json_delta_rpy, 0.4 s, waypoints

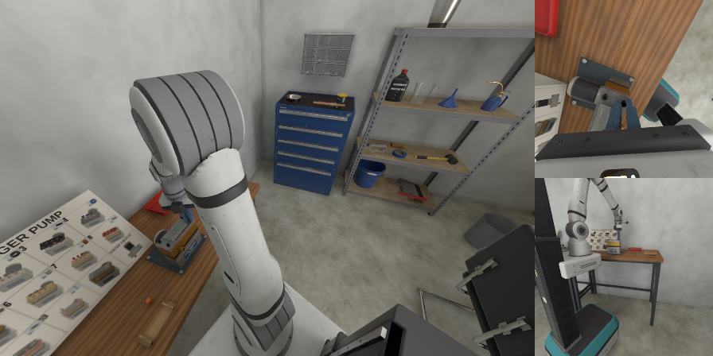R 460 -48 961, 0 0 -100, -69 -72 0, 8. Base. Head -51 40. Camera -22 84 1496, 48 -59 -64, -77 -63 0

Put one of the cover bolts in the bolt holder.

{"arm": {"position": {"x": 0.2, "y": -1.4, "z": 66.9}, "rotation": {"roll": -0.1, "pitch": 0.1, "yaw": 0.4}, "grip": 0.00}, "base": {"forward": -0.1, "left": 0.0, "turn_left": 0.0}}
